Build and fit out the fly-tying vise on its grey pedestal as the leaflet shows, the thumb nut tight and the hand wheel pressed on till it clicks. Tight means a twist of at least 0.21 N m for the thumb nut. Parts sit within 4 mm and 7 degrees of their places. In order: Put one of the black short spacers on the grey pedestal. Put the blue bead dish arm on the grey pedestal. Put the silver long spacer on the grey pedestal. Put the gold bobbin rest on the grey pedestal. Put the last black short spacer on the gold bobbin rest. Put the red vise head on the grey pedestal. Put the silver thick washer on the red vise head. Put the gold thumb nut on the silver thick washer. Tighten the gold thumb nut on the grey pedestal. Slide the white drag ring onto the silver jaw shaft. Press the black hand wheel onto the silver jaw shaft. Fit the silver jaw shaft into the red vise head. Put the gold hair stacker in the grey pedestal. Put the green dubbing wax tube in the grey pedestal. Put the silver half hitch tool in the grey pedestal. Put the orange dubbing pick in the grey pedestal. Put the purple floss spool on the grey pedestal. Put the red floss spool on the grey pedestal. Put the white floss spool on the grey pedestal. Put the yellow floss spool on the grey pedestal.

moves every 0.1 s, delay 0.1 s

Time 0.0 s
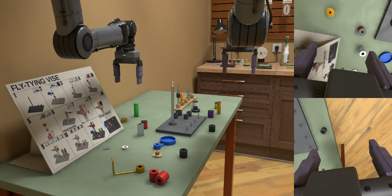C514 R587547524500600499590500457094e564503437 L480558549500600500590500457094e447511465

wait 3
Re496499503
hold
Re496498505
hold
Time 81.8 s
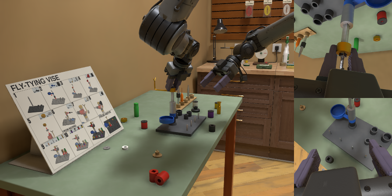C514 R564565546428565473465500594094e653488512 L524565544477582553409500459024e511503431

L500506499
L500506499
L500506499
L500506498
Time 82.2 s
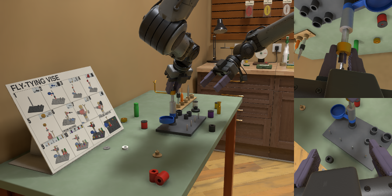C514 R564565546428565473465500594094e653488512 L524568544476582553409500459024e511503431

L500506499
L499506499
L499506499
L499506498
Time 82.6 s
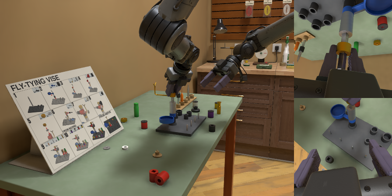C514 R564565546428565473465500594094e653488512 L524570544477582553409500459024e511503432

L499506498
L499506498e504502499
L499506498
L499506498
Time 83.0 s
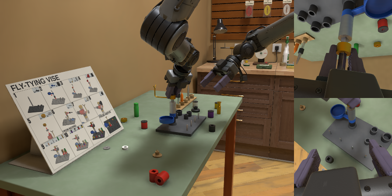C514 R564565546428565473465500594094e652488512 L524573544477582553409500459024e512504432

L499506498
L499506498
L500505499
L500503499
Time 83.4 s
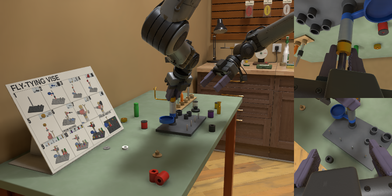C514 R564565546428565473465500594094e652488512 L524575544477582553409500459024e513504432

L499502499
L499503499
L500503499
L500503499
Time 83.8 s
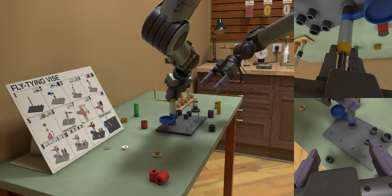C514 R564565546428564473465500594094e652488512 L524576544476582553409500459024e513504433

L500500500500500500500
L500500499
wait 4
L500500499499500500523
hold
hold
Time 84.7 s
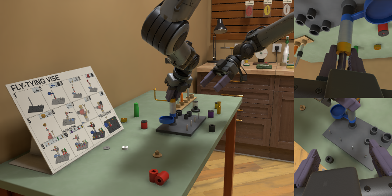C514 R564565546428564473465500594094e652488512 L524576544476582553409500459024e513504433

hold
hold
hold
hold
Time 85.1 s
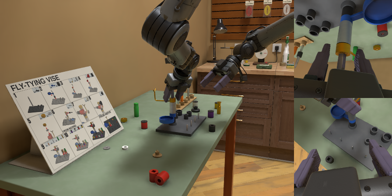C514 R564565546428564473465500594094e652488512 L524576544476582552409500459047e513504433

L500500500
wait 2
R500502499500500499460 L502492494
R500505497501500498460 L504483488
R500507494501500496460 L507475482
R501508494502500495500 L509471477500499500500
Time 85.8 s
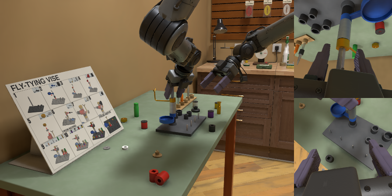C514 R564567545430566474465500594093e652488512 L526571541476582552409500459047e511504430

R501509494502500495462 L506476469500498500500
R501510493502500495500 L501485461500496500500
R501510493502500495500 L494497457500494500500
R501509493502500495500 L488507457500493500500e487488469
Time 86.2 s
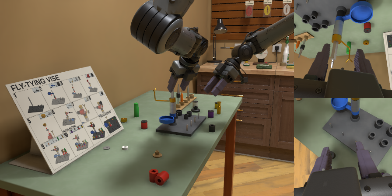C514 R565571543435572476465500594048e651487509 L528562526474582552411500455047e507501418

R501509493502500494500 L486513459500492500500
R500509492502500494500 L487515460500492500500
R499509493502501495500 L487514461499493500500
R499509494501501495500e500498497 L487513460499493500500
